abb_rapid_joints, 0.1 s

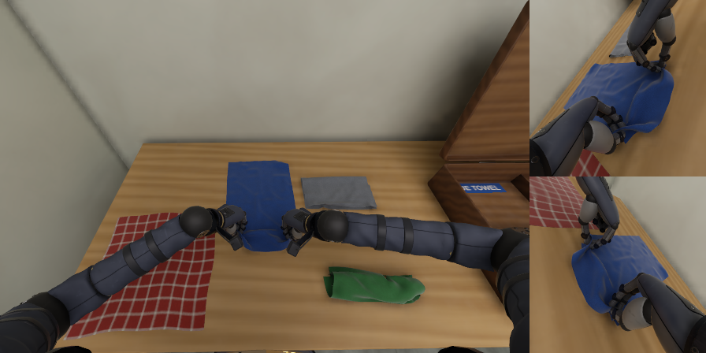R joints 50 44 -90 114 26 -51 51, 424 -83 25, -5 0 -100, 82 58 -4, 0, tips 15 42 123, 24 53 125, 6 53 124, -10 43 56, -22 41 51. L joints 20 35 -51 113 25 -63 24, 438 89 24, -4 0 -100, -84 55 4, 0, tips 16 -42 123, 24 -56 125, 6 -56 124, -10 -43 56, -22 -42 51. Torso joints 763. Base. Head 0 50. Camera 127 0 670, 64 0 -77, 0 -100 0
T_ROB_R: MoveAbsJ [49.6,44.3,-89.6,114.4,25.5,-51.3,51.5], vmax, fine, tool0;
T_ROB_R: g_MoveTo 0.0;
T_ROB_R: Set_thumb [15.5,41.7,122.6];
T_ROB_R: Set_index [23.8,52.8,124.7];
T_ROB_R: Set_middle [6.5,52.7,124.0];
T_ROB_R: Set_ring [-10.3,42.6,56.4];
T_ROB_R: Set_little [-22.1,41.5,51.2];
T_ROB_L: MoveAbsJ [20.1,35.5,-51.3,112.7,25.1,-63.0,24.3], vmax, fine, tool0;
T_ROB_L: g_MoveTo 0.0;
T_ROB_L: Set_thumb [16.0,-41.6,122.7];
T_ROB_L: Set_index [23.6,-56.2,124.9];
T_ROB_L: Set_middle [6.1,-56.1,123.9];
T_ROB_L: Set_ring [-9.9,-42.9,55.7];
T_ROB_L: Set_little [-21.8,-41.7,51.2];
Set_torso [763.5];
Set_base [0.0,0.0,0.0];
Set_head [0.0,50.0];

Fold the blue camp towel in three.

T_ROB_R: MoveAbsJ [47.5,44.1,-89.4,113.5,20.2,-49.9,52.4], vmax, fine, tool0;
T_ROB_R: Set_thumb [16.6,49.4,119.7];
T_ROB_R: Set_index [22.8,49.0,123.5];
T_ROB_R: Set_middle [5.8,50.3,122.5];
T_ROB_R: Set_ring [-10.4,42.7,56.8];
T_ROB_R: Set_little [-21.6,41.2,51.7];
T_ROB_L: MoveAbsJ [18.1,35.2,-51.3,112.3,20.9,-60.4,25.4], vmax, fine, tool0;
T_ROB_L: g_MoveTo 0.4;
T_ROB_L: Set_thumb [16.0,-49.1,120.1];
T_ROB_L: Set_index [22.6,-51.1,123.0];
T_ROB_L: Set_middle [5.8,-52.4,122.1];
T_ROB_L: Set_ring [-10.0,-43.1,55.3];
T_ROB_L: Set_little [-21.2,-41.0,51.5];
Set_base [0.1,0.0,0.0];
Set_head [0.0,50.1];
